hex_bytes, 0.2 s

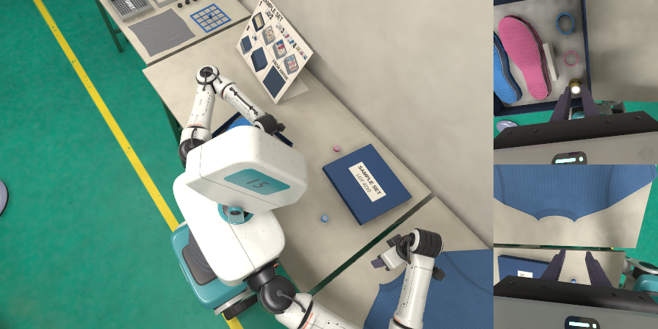R 452 1025 159, 1 100 0, -88 1 -48, 50. L 45 1096 515, -11 99 -11, 73 0 -69, 24. Base. Camera 1214, 1 90 43, 100 -1 0

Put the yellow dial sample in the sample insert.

8008008008008008009CA8047FB81F800800800FFF800800800
